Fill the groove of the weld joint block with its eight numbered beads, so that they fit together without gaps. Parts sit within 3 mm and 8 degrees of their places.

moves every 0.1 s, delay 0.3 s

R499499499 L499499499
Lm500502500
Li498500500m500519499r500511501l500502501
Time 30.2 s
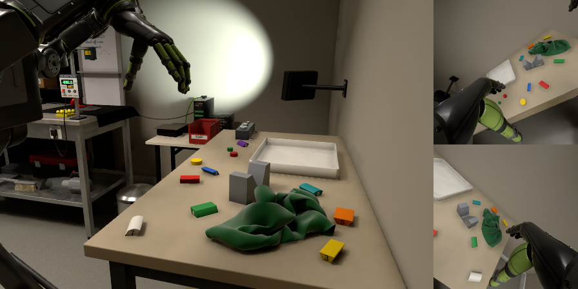C515 R470516409500600500599500484096t515488623i521606624m504606625r487607622l472604602e415505353 L452509504500600500401500516096t515512623i521394624m504394625r487393622l472396602e382471569

Li496500500m500544485r500542494l502524507
Li495500500m501555462r502563467l506554496
Lm502540456r503550448l507561468
Li498500500r502523457l505538455
Lm501504488l501511465
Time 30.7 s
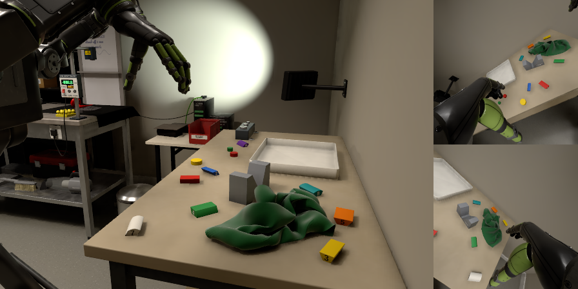C515 R470516409500600500599500484096t515488623i521606624m504606625r487607622l472604602e415505354 L452509504500600500401500516086t515512623i518395624m504428617r487423620l473411608e382471569

Lm501501494l500500486
Lm500500495r500500498l501500497
Lr500500498l501500498
L499499502r500500498
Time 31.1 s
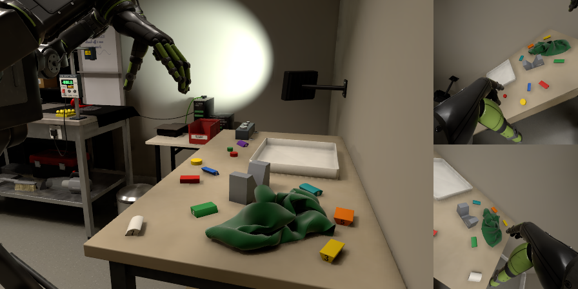C515 R470516409500600500599500484096t515488623i521606624m504606625r487607622l472604602e415505354 L452509504500600500401500516072t515512623i515395624m506456579r490461570l478462564e382471569

L500499506r500500498
L501499511501501501500l500500499
L502500515501502502500e496508505
L502501518500503502500r500499499l500499499e494511506
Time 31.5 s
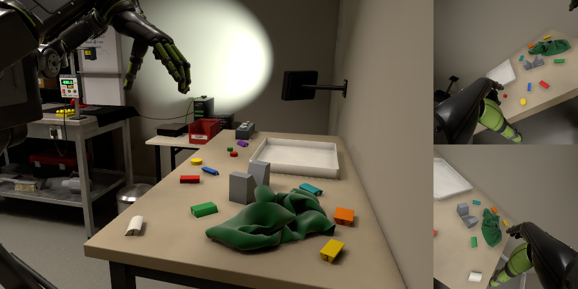C515 R470516409500600500599500484096t515488623i521606624m504606625r487607622l472604602e415505354 L452509505500600500401500516072t515512623i515394624m506456574r490461568l479462561e382471569

L502502522500504502500e494515507
L502505525500505503500r500499499e495518508
L503507527500506504500e496521508
L503511528500508504500e497524508
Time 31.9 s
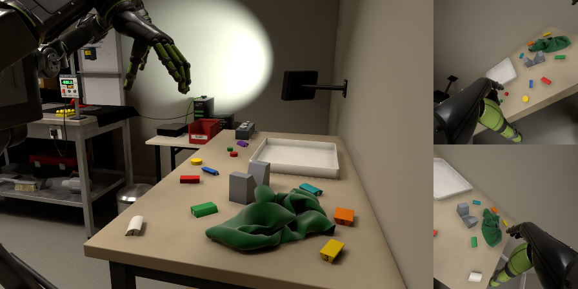C515 R470516409500600500599500484096t515488623i521606624m504606625r487607622l472604602e415505354 L454510512497600500402497520072t515512623i515394624m506456574r490460567l479461560e380476572

L502515527499510504500e498527507
L502518526498512504500e500529506
L502523524498515504500e503532505
L503526519497518503500e506533503
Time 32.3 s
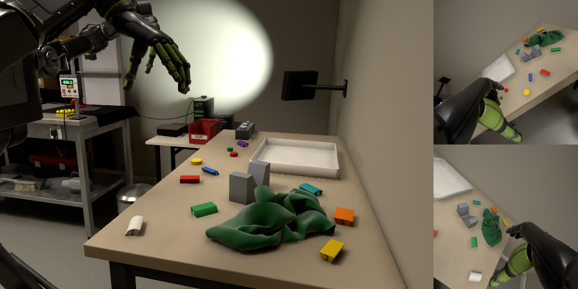C515 R470516409500600500599500484096t515488623i521606624m504606625r487607622l472604602e415505354 L455514525492600500405492530072t515512623i515394624m506456574r490460566l479461560e378485575

L504530514496521502500e509534500
L504533508495524502500e513535498
L506534501494526500500e518534494
L508534493494529498500e522533491
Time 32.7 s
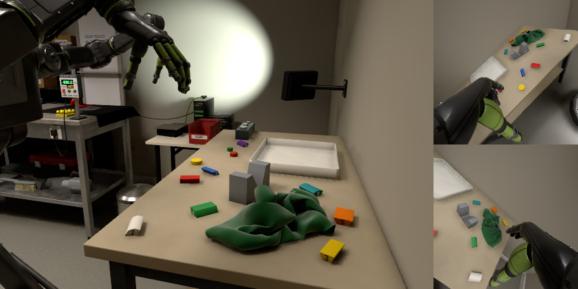C515 R470516409500600500599500484096t515488623i521606624m504606625r487607622l472604602e415505353 L457525534486599498416489553072t515512623i515394624m506456574r490460566l479461560e380500577

L509536486493531497500e525532488
L511533479492533495500e529530484
L513530473492534492500e531525481
L514527467491534490500e533521478
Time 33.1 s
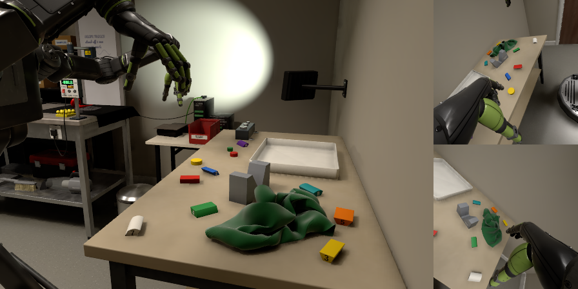C515 R470516409500600500599500484096t515488623i521606624m504606625r487607622l472604602e415505353 L460541534485599494445496583072t515512623i515394624m506456574r490460566l479461560e387515575

L513523463491534489500e535516475
L513518460491535488500e536511473
L513514458490535487500e537506471
L512510457490534487500e535502470
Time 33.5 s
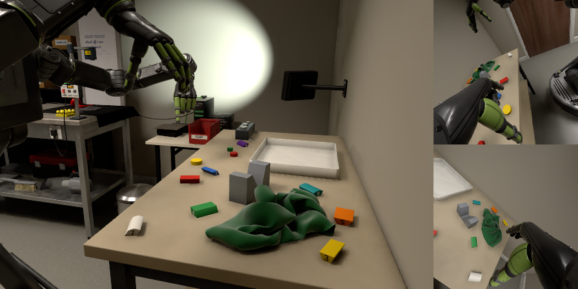C515 R470516409500600500599500484096t515488623i521606624m504606625r487607622l472604602e415505353 L467554521492599487493513599072t515512623i515394624m506456574r490460566l479461560e400526567

L511505457491533486500e534497469
L510501458491531486500e532494468
L509498460491530486500e529491468
L508496464492528487500e526488469
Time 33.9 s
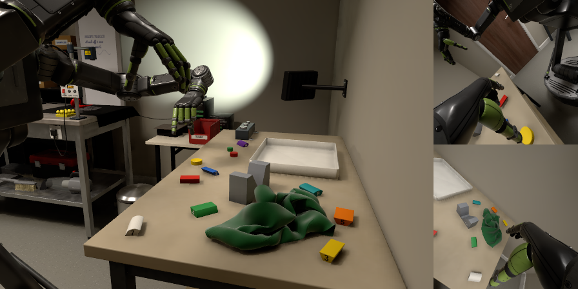C515 R470516409500600500599500484096t515488623i521606624m504606625r487607622l472604602e415505353 L473561502500597475547523585072t515512623i515394624m506456574r490460566l479461560e416529554

L507493467493526488500e523486470
L505491470494523489500e520485472
L504490473494521490500e517484474
L504491477495519491500e514484475
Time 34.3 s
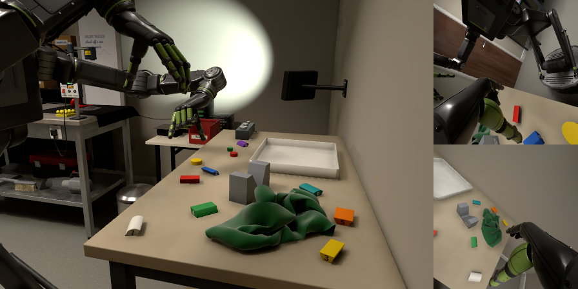C515 R470516409500600500599500484096t515488623i521606624m504606625r487607622l472604602e415505354 L477560485504592461583519553072t515512623i515394624m506456574r490460566l479461560e428525541

L503491480495517492500e512486477
L502490483496515493500e509487480
L501491487497512494500e507489484
L501492490498509495500e505491487
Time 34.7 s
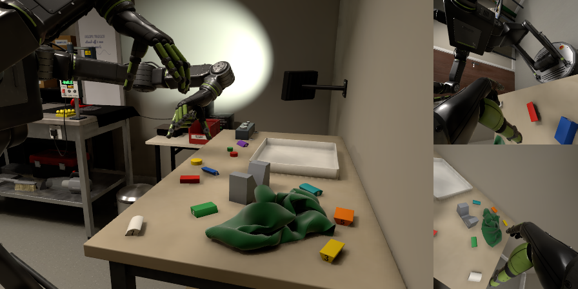C515 R470516409500600500599500484096t515488623i521606624m504606625r487607622l472604602e415505354 L480556474503588452597509523072t515512623i515394624m506456574r490460566l479461560e436519530

L500494492499507496500e504493489
L499496495499504498500
L499497498
L499499499
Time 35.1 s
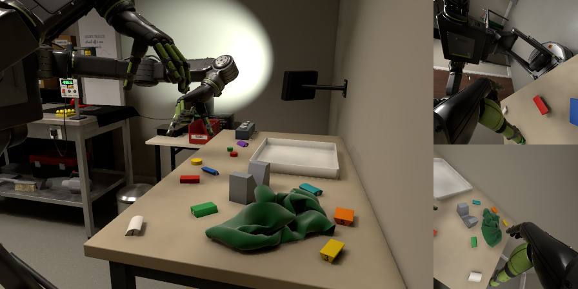C515 R470516409500600500599500484096t515488623i521606624m504606625r487607622l472604602e415505354 L481553468502585447600501506072t515512623i515394624m506456574r490460566l479461560e439514523

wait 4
L498498500
L497498500
hold
hold
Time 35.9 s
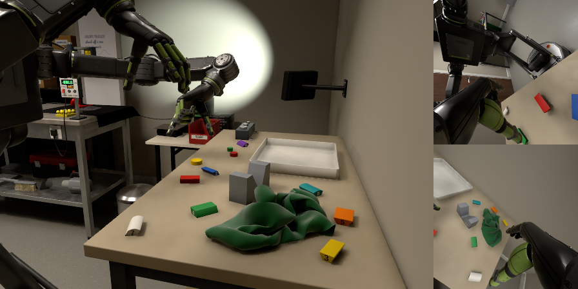C515 R470516409500600500599500484096t515488623i521606624m504606625r487607622l472604602e415505353 L481552467502585447600501504072t515512623i515394624m506456574r490460566l479461560e439513522

hold
L498507499500501499500t500489501i500511501
L497517499
L497531500t500487501i500508501
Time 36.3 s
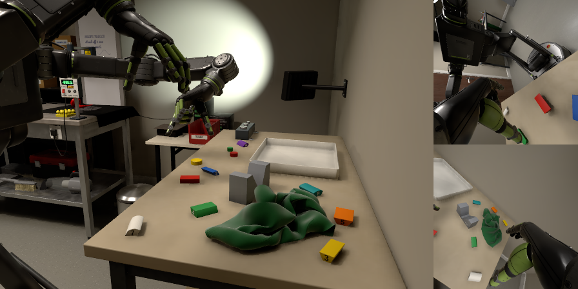C515 R470516409500600500599500484096t515488623i521606624m504606625r487607622l472604602e415505353 L481552467502585447600501504072t515512623i515394624m506456574r490460566l479461560e439513522

L497541500t500495500i500506500
L497540499t500496501i500506501e499516494
L498531499t500486500i500517500m500500498r500500498l500500498
L499519499t500493500i500506500m501500500r500500499l500500499
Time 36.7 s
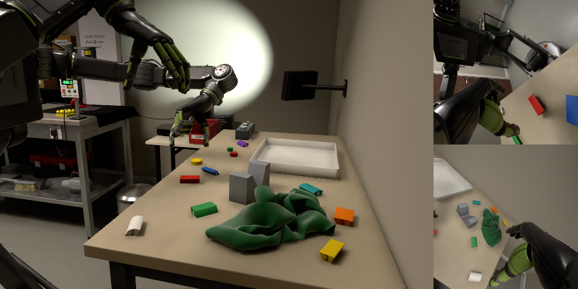C515 R470516409500600500599500484096t515488623i521606624m504606625r487607622l472604602e415505353 L480563467502585447600500503053t515499624i515405625m506456574r490460566l479461560e438517522

L499510500t501485499i501513499m500500498r500500497l500500498
Lt500507500i500491500m500500501r500500501l500500501
hold
hold
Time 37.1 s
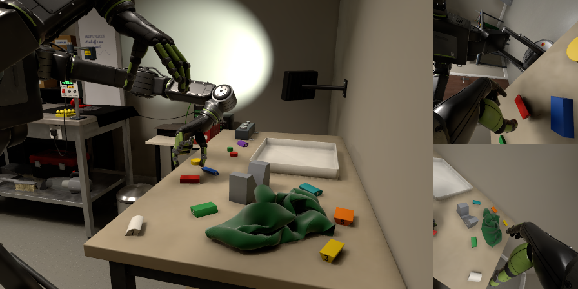C515 R470516409500600500599500484096t515488623i521606624m504606625r487607622l472604602e415505353 L480575467502585447600500503037t515489625i515418626m506456573r490460565l478461559e438523520

hold
hold
hold
hold
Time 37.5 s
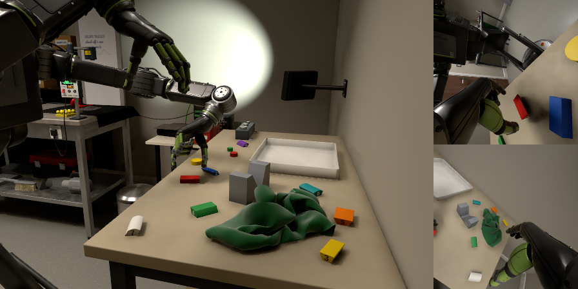C515 R470516409500600500599500484096t515488623i521606624m504606625r487607622l472604602e415505353 L480576467502585447600500503048t515496625i515410626m506456574r490460566l478461560e438523520

L498502499
L497505498
L497512497
L498518497500499500500
L499518497
L499514498
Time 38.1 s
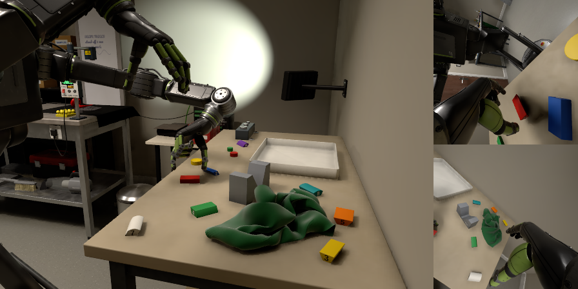C515 R470516409500600500599500484096t515488623i521606624m504606625r487607622l472604602e415505353 L480577467502585447600500503048t515497625i515410626m506456574r490460566l478461560e438524520

L499509499
L499504501
L499501501
hold
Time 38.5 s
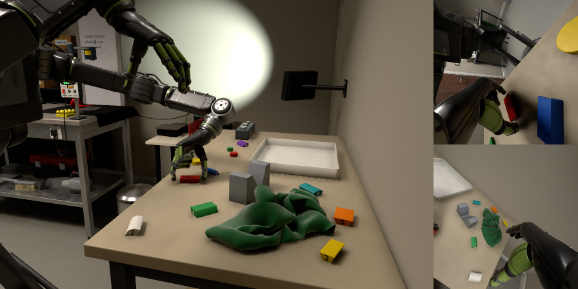C515 R470516409500600500599500484096t515488623i521606624m504606625r487607622l472604602e415505353 L480585466502585447600500504048t515497625i515410626m506456574r490460566l478461560e437527517

hold
Lt500496500i500505500r500500499
Lt500488500i500513500m500500497r500500497l501500497
Lt501480499i501520499
Lt501487499i501512499m500500497r500500497
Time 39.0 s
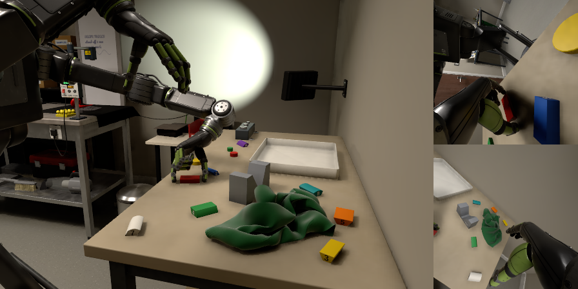C515 R470516409500600500599500484096t515488623i521606624m504606625r487607622l472604602e415505353 L480586466502585447600500504048t515497625i515410626m506456574r490460566l478461560e437528516

Lt501491499i501509499m500500497r500500497l501499497
Lt500495499i500505499m500500497
Lt500491499i500510499m500500497r500500497
L499497500t501487498i501514498m500500497r500499497l500500498
L498489500m500500497l500500498
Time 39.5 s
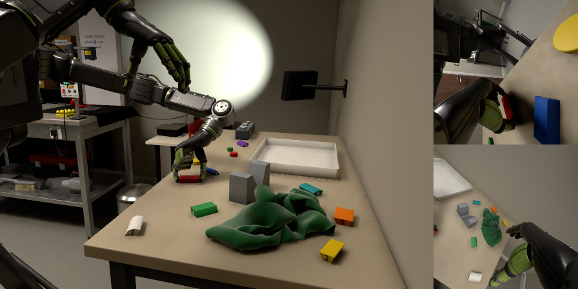C515 R470516409500600500599500484096t515488623i521606624m504606625r487607622l472604602e415505353 L480586466502585447600500504034t515487625i515420625m506456570r490460562l479460555e437528516

L498478499t501484498i502515498m500500497r500499498l500500498
L500463498500496500500m500500497r500499498l500499498e502483512
L502451495500491500500m500499498
L507452495500482500500
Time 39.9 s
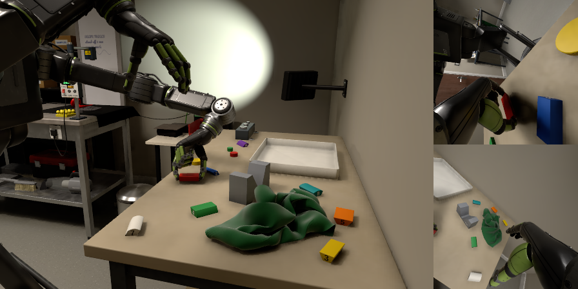C515 R470516409500600500599500484096t515488623i521606624m504606625r487607622l472604602e415505353 L480583466502585447600500504033t515487624i515421625m506456566r490459559l479460553e437527517

L511461494500474500500m500499499r499499499l500499499
L514472493500470500500
L515480492499469500500e492494520
L515487491499469500500e492495519
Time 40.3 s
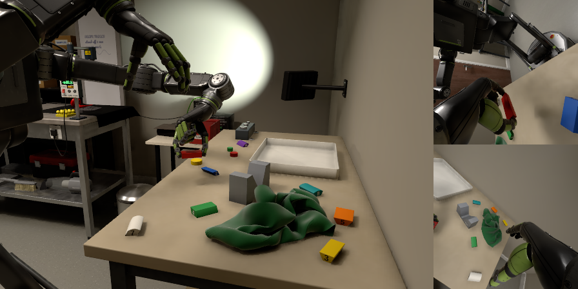C515 R470516409500600500599500484096t515488623i521606624m504606625r487607622l472604602e415505354 L483565464513585449597500524033t515486624i516421625m506455563r490459557l478459551e437520525

L514492490499469499500e493497516
L514495490500469499500e494498513
L516495490500469499500e496495509
L516499490500469500500e498495505
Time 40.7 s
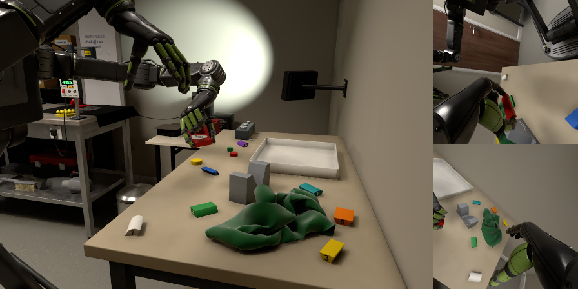C515 R470516409500600500599500484096t515488623i521606624m504606625r487607622l472604602e415505354 L491557461535585460576500565034t515486624i516421625m506455563r490458556l478458551e434517534

L517498489499468499500e500492502
L517499489500468499500e503489497
L517500489500469500500e506486491
L517499489500469499500
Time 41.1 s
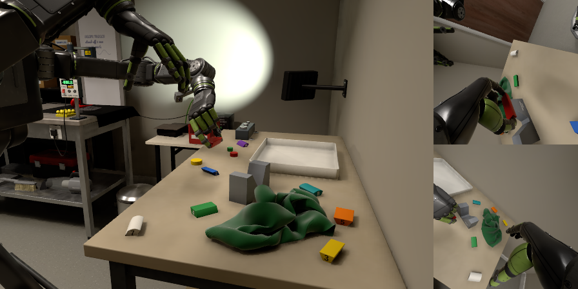C515 R470516409500600500599500484096t515488623i521606624m504606625r487607622l472604602e415505354 L498556457549585481537500593033t515486624i516421625m506455563r490458556l478458551e432515538

L518499490500469499500
L519500490500469499500
L520500490500468499500
L520501489501469499500
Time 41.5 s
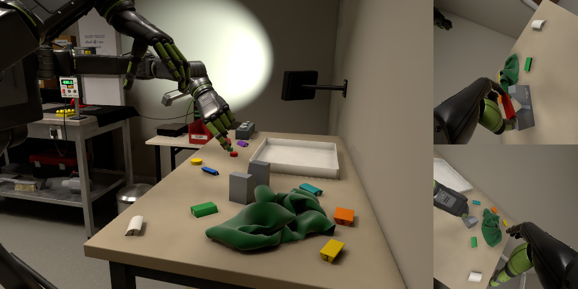C515 R470516409500600500599500484096t515488623i521606624m504606625r487607622l472604602e415505354 L507556454553585505491500600033t515486624i516421625m506455563r490458556l478458551e434509535

L521502490501468499500
L520504491501468499500
L518507491501470499500
L513512493501476499500
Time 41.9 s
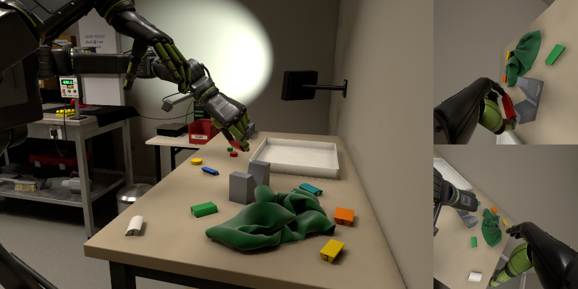C515 R470516409500600500599500484096t515488623i521606624m504606625r487607622l472604602e415505354 L515557450544585528447500585033t515486624i516421625m506455563r490458556l478458551e439507523

L508515496501483499500
L503513499501491499500
L500508500
L499503501
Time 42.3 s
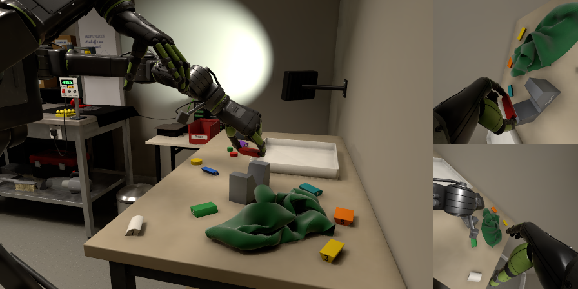C515 R470516408500600500599500484096t515488623i521606624m504606625r487607622l472604602e415505354 L522561447530585543418501557033t515486624i516421625m506455563r490458556l478458551e442510504

hold
hold
hold
hold
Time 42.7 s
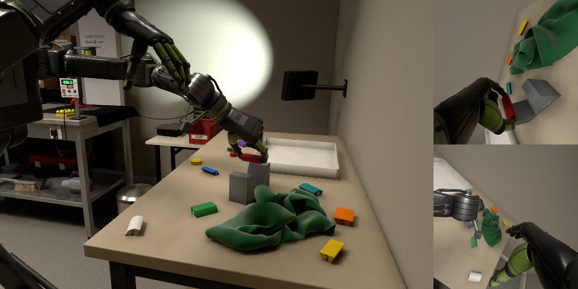C515 R470516409500600500599500484096t515488623i521606624m504606625r487607622l472604602e415505354 L523564447529585545415501553033t515486624i516421625m506455563r490458556l478458551e442512499

hold
hold
hold
L499498501
hold
L499498501
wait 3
L499507502500500501500e500501497
L500516504499499501500
L500523504498499501500
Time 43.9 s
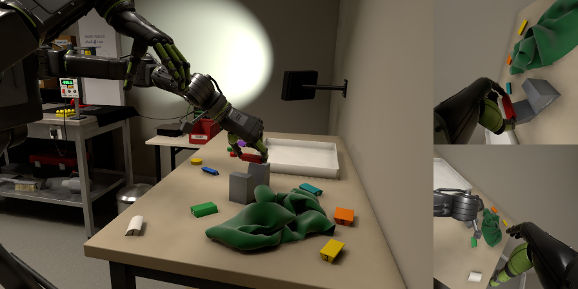C515 R470516409500600500599500484096t515488623i521606624m504606625r487607622l472604602e415505354 L523564447529585545415501553033t515486624i516421625m506455563r490458556l478458551e442512499

L500528504498499501500
L500527503498499501500
L499522501498499501500
L498515500
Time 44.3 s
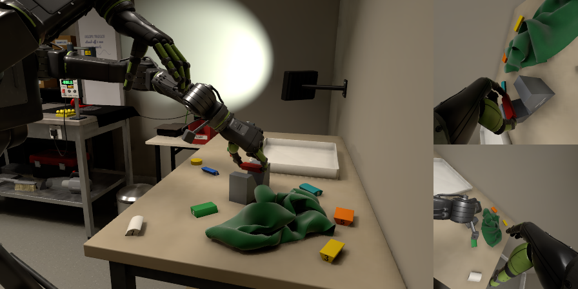C515 R470516408500600500599500484096t515488623i521606624m504606625r487607622l472604602e415505354 L523572448527586544415500552033t515486624i516421625m506455563r490458556l478458551e442515499

L498508500
L498504500
L499502499
Lt502485498r500499500
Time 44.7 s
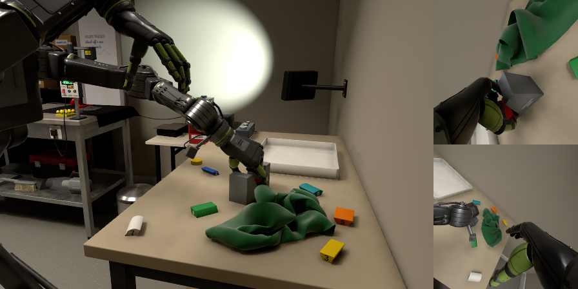C515 R470516409500600500599500484096t515488623i521606624m504606625r487607622l472604602e415505354 L523582449525587542414500551033t515486624i516421625m506455563r490458556l478458551e441520497

hold
hold
hold
hold
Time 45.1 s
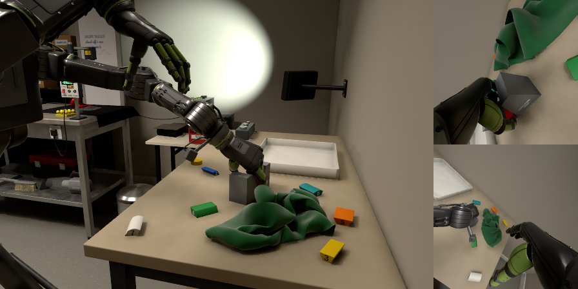C515 R470516409500600500599500484096t515488623i521606624m504606625r487607622l472604602e415505354 L523583448525587542414500551033t515486624i516421625m506455563r490457556l478458551e441521497

Lt501493499i500508499
Lt499500500i500501500
Lt500502500i500498500
Lt500504500i500496500
Lt500507500i500492500m500501503r500501502l500501501
L499499501i500493500m500501507r500500504l501503503
Li500496500m500502507r500501504l500501504
Lt500501500m500501507r500503504l500501503
